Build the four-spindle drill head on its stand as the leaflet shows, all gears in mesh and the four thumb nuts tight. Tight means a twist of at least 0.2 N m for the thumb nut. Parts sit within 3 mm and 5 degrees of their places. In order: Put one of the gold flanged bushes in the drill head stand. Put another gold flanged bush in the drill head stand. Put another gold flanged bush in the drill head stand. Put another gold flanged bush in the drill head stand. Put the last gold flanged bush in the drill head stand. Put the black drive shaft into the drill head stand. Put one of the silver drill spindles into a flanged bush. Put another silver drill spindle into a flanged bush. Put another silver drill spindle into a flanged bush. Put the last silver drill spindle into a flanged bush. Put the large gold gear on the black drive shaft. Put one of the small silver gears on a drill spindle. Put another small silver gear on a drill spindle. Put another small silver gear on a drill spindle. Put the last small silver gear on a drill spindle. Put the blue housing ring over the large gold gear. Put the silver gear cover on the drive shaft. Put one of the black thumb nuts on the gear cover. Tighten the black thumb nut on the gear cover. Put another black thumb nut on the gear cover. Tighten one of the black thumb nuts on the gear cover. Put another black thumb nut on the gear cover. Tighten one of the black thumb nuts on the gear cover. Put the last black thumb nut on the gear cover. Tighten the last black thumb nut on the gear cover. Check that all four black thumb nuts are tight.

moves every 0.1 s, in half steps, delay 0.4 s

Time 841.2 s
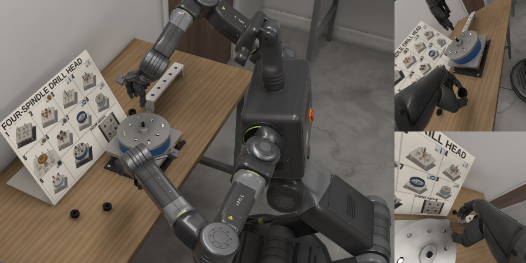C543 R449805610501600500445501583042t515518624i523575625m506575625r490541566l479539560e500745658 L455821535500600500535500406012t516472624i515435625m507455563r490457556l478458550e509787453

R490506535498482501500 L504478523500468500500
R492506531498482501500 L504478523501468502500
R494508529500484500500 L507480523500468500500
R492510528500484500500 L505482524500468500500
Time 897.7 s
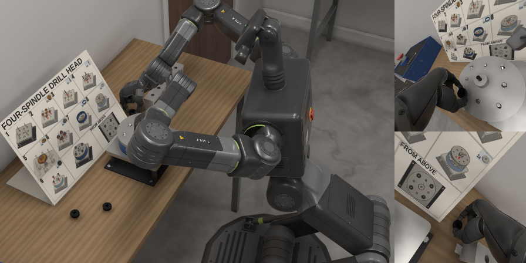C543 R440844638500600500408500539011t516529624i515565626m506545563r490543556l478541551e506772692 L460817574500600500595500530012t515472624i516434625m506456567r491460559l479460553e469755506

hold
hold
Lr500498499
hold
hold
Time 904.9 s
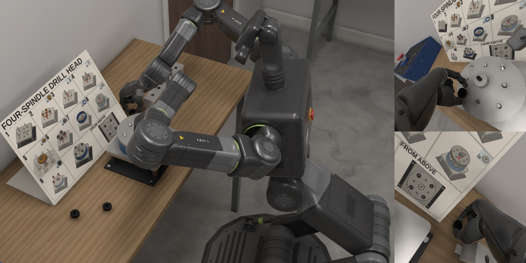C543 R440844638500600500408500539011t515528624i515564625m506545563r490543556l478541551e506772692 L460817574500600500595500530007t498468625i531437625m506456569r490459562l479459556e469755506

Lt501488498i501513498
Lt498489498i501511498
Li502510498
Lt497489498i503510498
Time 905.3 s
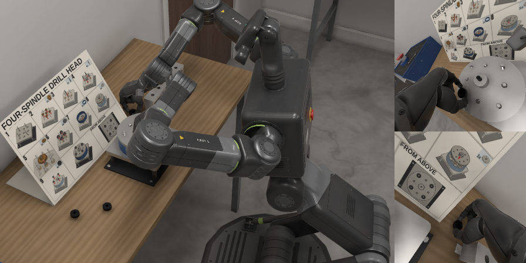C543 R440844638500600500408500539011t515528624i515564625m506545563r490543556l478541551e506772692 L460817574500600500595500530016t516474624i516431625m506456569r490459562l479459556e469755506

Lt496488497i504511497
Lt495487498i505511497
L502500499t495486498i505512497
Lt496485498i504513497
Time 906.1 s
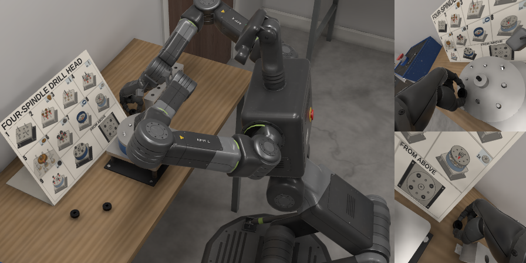C543 R440844638500600500408500539011t515528624i515564625m506545563r490543556l478541551e506772692 L460817574500600500595500530009t507470625i523437625m506456569r490459562l479459556e469755506

Lt495502500i504497500
Lt500504500i501495500
Lt507507500i493492500
Lt515508499i486492500
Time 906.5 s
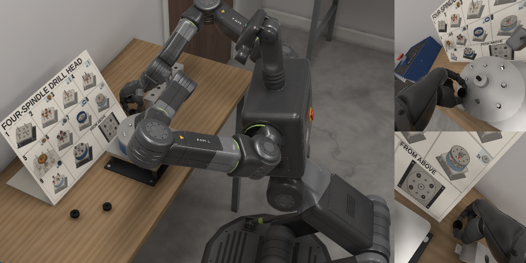C543 R440844638500600500408500539011t515528624i515564625m506545563r490543556l478541551e506772692 L460817574500600500595500530003t501466625i529441625m506456569r490459562l479459556e469755506

Lt516507499i484494500
Lt511502499i490500500
Lt505494499i496507499
Lt502488498i501512498
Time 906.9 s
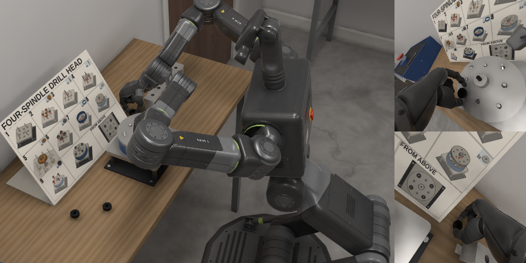C543 R440844638500600500408500539011t515528624i515564625m506545563r490543556l478541551e506772692 L460817574500600500595500530012t503471625i527434625m506456569r490459562l479459556e469755506

Lt501488498i502512498
Lt498489498i502511498
Lt497490498i502510498
Lt496489498i503511497
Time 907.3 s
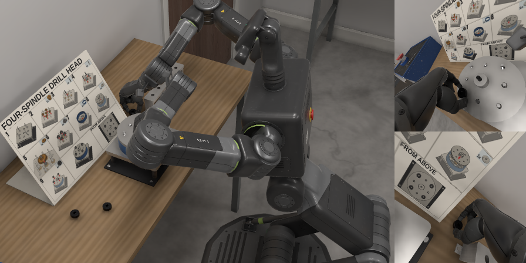C543 R440844638500600500408500539011t515528624i515564625m506545563r490543556l478541551e506772692 L460817574500600500595500530014t516473624i515433625m506456569r490459562l479459556e469755506

Lt495488498i504511497
Lt495487498i505512497
Lt495486498i505512497
Lt497485498i504513497
Lt499485498i502513497
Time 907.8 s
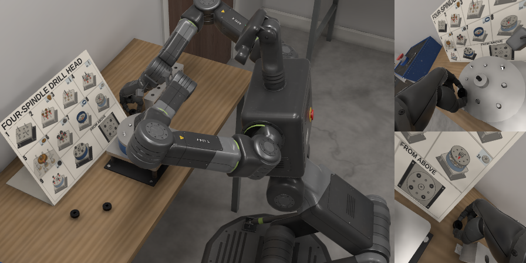C543 R440844638500600500408500539011t515528624i515564625m506545563r490543556l478541551e506772692 L460817574500600500595500530012t514472624i517435625m506456569r490459562l479459556e469755506

hold
Lt496499500i504500500
Lt495502500i505497500
Lt497503500i503496500
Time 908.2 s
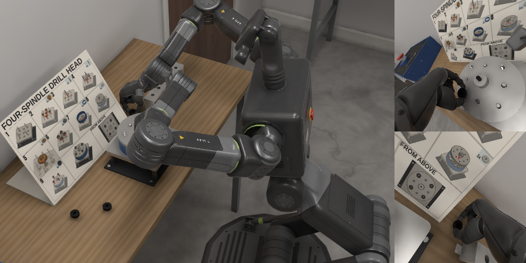C543 R440844638500600500408500539011t515528624i515564625m506545563r490543556l478541551e506772692 L460817574500600500595500530007t505468625i525438625m506456569r490459562l479459556e469755506

Lt504506500i497493500
Lt512508500i489492500
Lt516508500i484493500
Lt513504499i487497500
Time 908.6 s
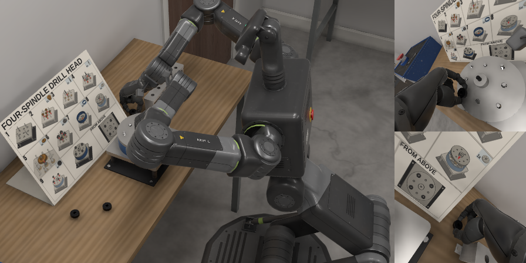C543 R440844638500600500408500539011t515528624i515564625m506545563r490543556l478541551e506772692 L460817574500600500595500530004t499467625i531440625m506456569r490459562l479459556e469755506

Lt508497499i494503499
Lt503490498i499510498
Lt501487498i501513498
Lt498489498i501511498
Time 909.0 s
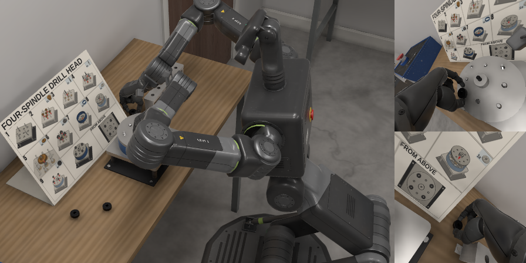C543 R440844638500600500408500539011t515528624i515564625m506545563r490543556l478541551e506772692 L460817574500600500595500530016t509474625i522431625m506456569r490459562l479459556e469755506

Lt497490498i502510498
Lt496489497i503511497
Lt496488497i505511497
Lt495487498i505512497
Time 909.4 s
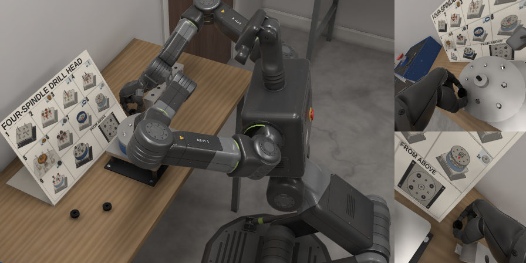C543 R440844638500600500408500539011t515528624i515564625m506545563r490543556l478541551e506772692 L460817574500600500595500530012t516472624i515434625m506456569r490459562l479459556e469755506

Lt495486498i505512497
Lt497485498i504513497
Lt499485498
Li500512497
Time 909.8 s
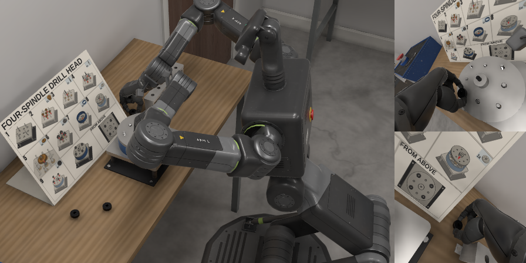C543 R440844638500600500408500539011t515528624i515564625m506545563r490543556l478541551e506772692 L460817574500600500595500530011t512471624i519435625m506456569r490459562l479459556e469755506

Lt496497500i503501500
Lt495500500i505498500
Lt495502500i504497500
Lt501505500i499495500
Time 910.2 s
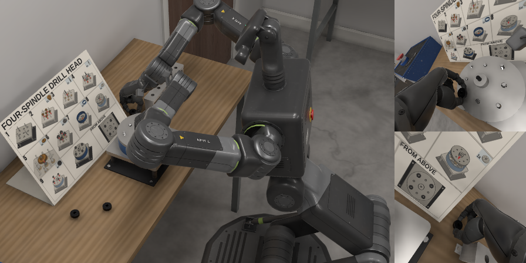C543 R440844638500600500408500539011t515528624i515564625m506545563r490543556l478541551e506772692 L460817574500600500595500530004t503467625i527440625m506456569r490459562l479459556e469755506

Lt509508500i492492500
Lt516508499i486492500
Lt516506499i486495500
Lt510500499i491501500
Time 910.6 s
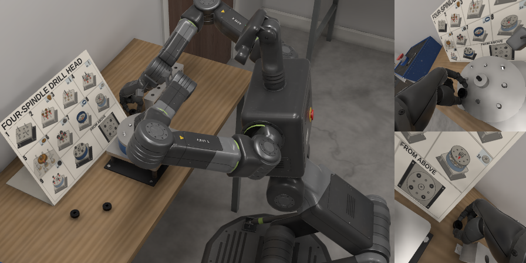C543 R440844638500600500408500539011t515528624i515564625m506545563r490543556l478541551e506772692 L460817574500600500595500530006t497468625i532438625m506456569r490459562l479459556e469755506

Lt504493499i497508499
Lt501488498i500512498
Lt498488498i501512498
hold
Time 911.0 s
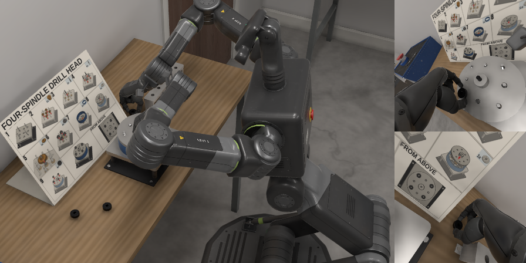C543 R440844638500600500408500539011t515528624i515564625m506545563r490543556l478541551e506772692 L460817574500600500595500530018t514475624i517430625m506456569r490459562l479459556e469755506

Lt497489498i503510498
Lt496489498i504511497
Lt495488498i505511497
Lt495487498i505512497
Rt502511498i501492498 Lt496485498i505513497
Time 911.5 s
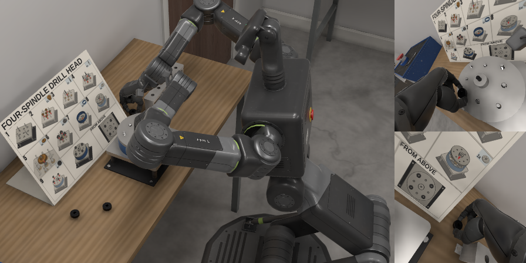C543 R440844638500600500408500539011t515528624i515564625m506545563r490543556l478541551e506772692 L460817574500600500595500530012t515472624i515435625m506456569r490459562l479459556e469755506

Lt497485498
Lt498485498i501513497
Lt494495499i503503500
Lt494498499i505500500
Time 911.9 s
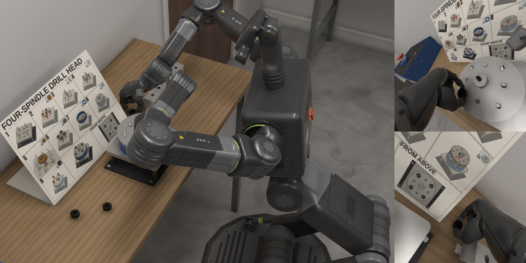C543 R440844638500600500408500539011t515528624i515564625m506545563r490543556l478541551e506772692 L460817574500600500595500530010t509471625i522436625m506456569r490459562l479459556e469755506

Lt494500499i505498499
Lt498502499i502496499
Lt505507500i494492500
Lt513509500i487491500
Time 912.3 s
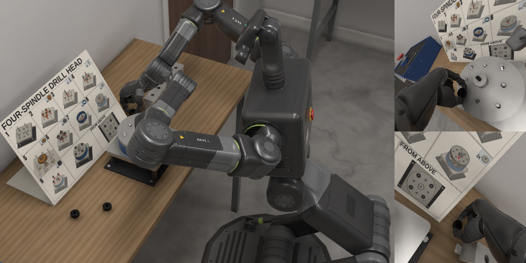C543 R440844638500600500408500539011t516529625i515565625m506545563r490543556l478541551e506772692 L460817574500600500595500530005t502467625i529440626m506456569r490459562l479459556e469755506

Lt517507500i484494500
Lt513502500i489499500
Lt506495499i495505500
Lt502489498i500511498
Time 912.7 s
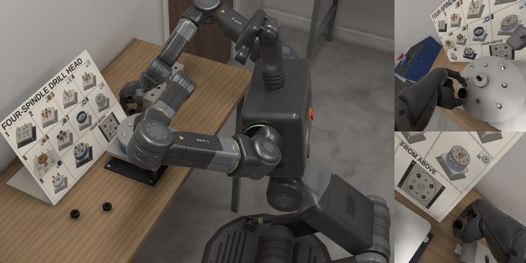C543 R440844638500600500408500539011t516529624i515565625m506545563r490543556l478541551e506772692 L460817574500600500595500530011t501471624i528434625m506456569r490459562l479459556e469755506

Rt500509497 Lt501488498i502513498
Lt498490498
Lt497490498i502510498
Lt496489497i503510497
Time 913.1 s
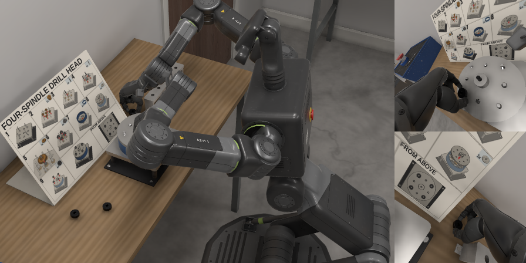C543 R440844638500600500408500539011t516529624i515565625m506545563r490543556l478541551e506772692 L460817574500600500595500530014t516473624i515433625m506456569r490459562l479459556e469755506

Lt495488498i504511497
Lt495487498i505511497
Lt495486498i505512497
Lt496485498i504513497
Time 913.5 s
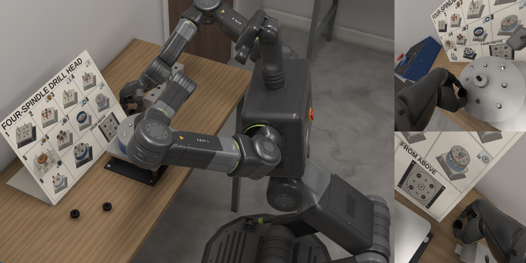C543 R440844638500600500408500539011t515529624i515565625m506545563r490543556l478541551e506772692 L460817574500600500595500530011t515472624i516435625m506456569r490459562l479459556e469755506

L502500499t497485498i502513497
Li500512497
Lt494497499i504501500
Lt493499499i505499500
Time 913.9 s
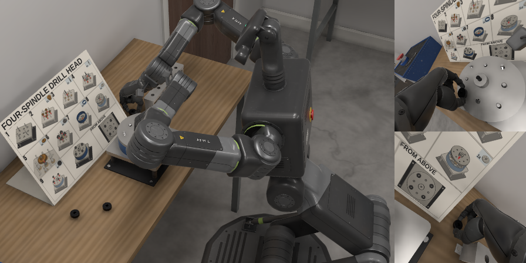C543 R440844638500600500408500539011t515529624i515565625m506545563r490543556l478541551e506772692 L460817574500600500595500530009t508470625i524437625m506456569r490459562l479459556e469755506

Lt495501499i504497500
Lt502505499i498494499
Lt510508500i490492500
Lt516508500i485492500
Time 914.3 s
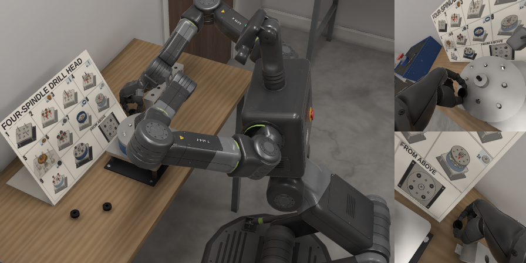C543 R440844638500600500408500539011t515529624i515565625m506545563r490543556l478541551e506772692 L460817574500600500595500530005t501467625i530440625m506456569r490459562l479459556e469755506

Lt514504500i486496500
Lt509498499i492502499
Lt504492499i498509499
Lt501488498i501513498
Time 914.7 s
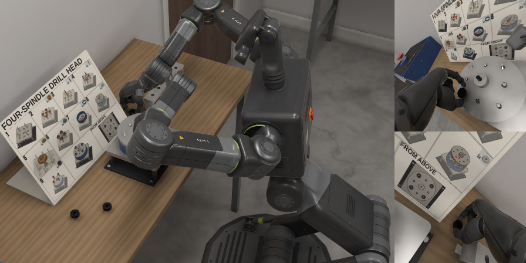C543 R440844638500600500408500539011t515529624i515565625m506545563r490543556l478541551e506772692 L460817574500600500595500530013t505472624i525433625m506456569r490459562l479459556e469755506

Lt498489498i502512498
hold
Lt497490497i503510497
Lt496489497i504510497
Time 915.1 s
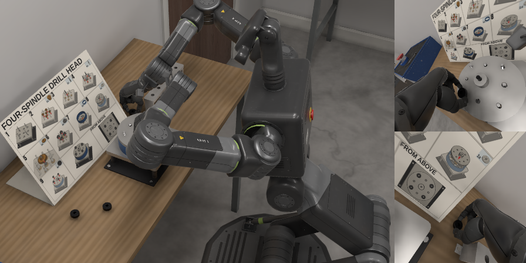C543 R440844638500600500408500539011t515529624i515565625m506545563r490543556l478541551e506772692 L460817574500600500595500530012t516472624i515434625m506456569r490459562l479459556e469755506

Lt495488498i505511497
Lt494487498i506512497
Lt494485498i505513497
Lt494485498i503513497
Lt495484497i500512497
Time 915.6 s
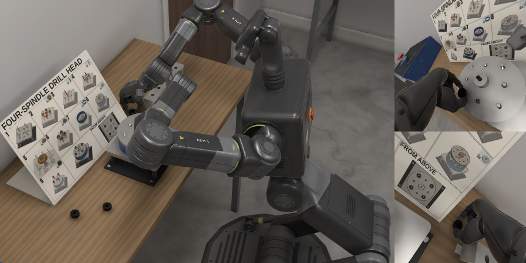C543 R440844638500600500408500539011t515529624i515565625m506545563r490543556l478541551e506772692 L460817574500600500595500530011t514471624i518435625m506456569r490459562l479459556e469755506

Lt490495498i503502500
Lt489497498i504498500
Lt490498498i505496500
L502498496t499503499i501495500
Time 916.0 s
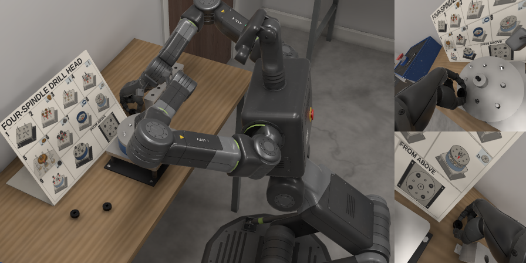C543 R440844639500600500408500539011t515529624i515565625m506545563r490543556l478541551e506772692 L460817575500600500595500530007t509470626i527440625m506456569r490459562l479459556e469755506

Lt507507500i494492500
Lt514509500i486492500
Lt516507500i484494500
Lt512501500i490500500
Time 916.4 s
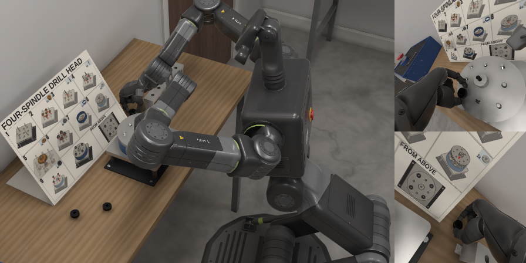C543 R440844638500600500408500539011t515529624i515565625m506545563r490543556l478541551e506772692 L460817574500600500595500530005t498467624i532439625m506456569r490459562l479459556e469755506

Lt505494499i496507499
Lt502488498i501512498
Lt500488498i501512498
Lt498490498
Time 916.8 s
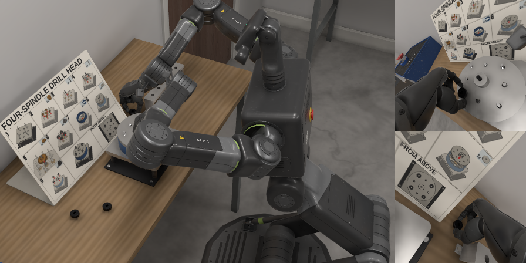C543 R440844638500600500408500539011t515529624i515565625m506545563r490543556l478541551e506772692 L460817574500600500595500530018t513476624i517430625m506456569r490459562l479459556e469755506

Lt497490498i502510498
Lt496489498i504511497
L502498499t495488498i505511497
Lt495487498i506512497
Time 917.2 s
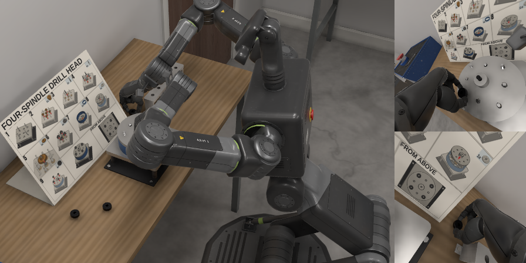C543 R440844638500600500408500539011t515529624i515565625m506545563r490543556l478541551e506772692 L460817574500600500595500530012t516471624i515434625m506456569r490459562l479459556e469755506

Lt494486498i505513497
Lt494485498i504513497
Lt495485497i502513497
Lt496485497
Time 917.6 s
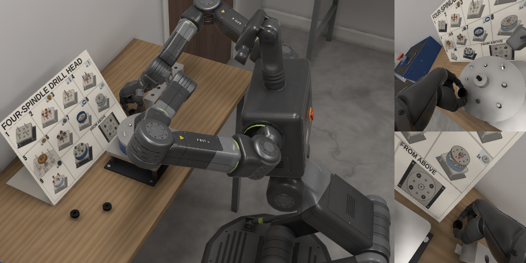C543 R440844638500600500408500539011t515529624i515565625m506545563r490543556l478541551e506772692 L460817574500600500595500530011t513471625i519435625m506456569r490459562l479459556e469755506

Lt490496498i504500500
Lt489498498i505496500
Lt492500498i503495500
L500498497t502505499i496493500
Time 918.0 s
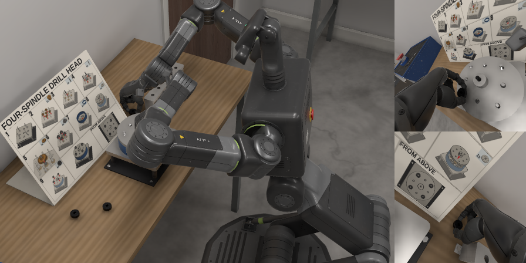C543 R440844639500600500408500539011t515529624i515565625m506545563r490543556l478541551e506772692 L460817575500600500595500530006t508469626i528441625m506456569r490459562l479459556e469755506

Lt511509500i488492500
Lt516508500i484493500
Lt514504500i488497500
Lt508497499i494503499
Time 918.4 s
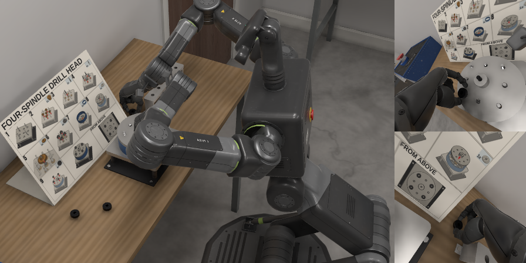C543 R440844638500600500408500539011t515529624i515565625m506545563r490543556l478541551e506772692 L460817574500600500595500530006t498468624i532438625m506456569r490459562l479459556e469755506

Lt503490499i499510499
Lt501487498i501513498
Lt498489498i502511498
Lt497490498
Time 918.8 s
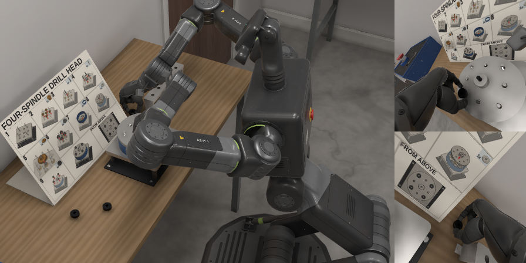C543 R440844638500600500408500539011t515529624i515565625m506545563r490543556l478541551e506772692 L460817574500600500595500530018t515475624i515430625m506456569r490459562l479459556e469755506

Lt496489497i503510497
Lt496488497i504511497
Lt495487497i506511497
Lt494486498i506512497
Lt494485498i505513497
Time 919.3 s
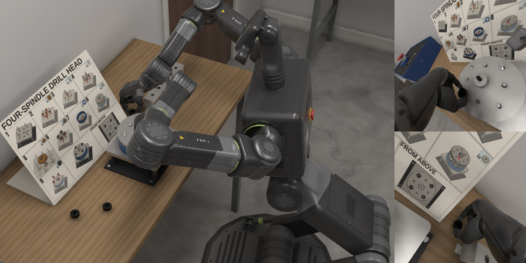C543 R440844638500600500408500539011t515529624i515565625m506545563r490543556l478541551e506772692 L460817574500600500595500530012t515472624i516435625m506456569r490459562l479459556e469755506

Lt495485498i502513497
Lt496485497
Rt500509498i502490497 Lt491495498i503501500
Lt489497498i505497500
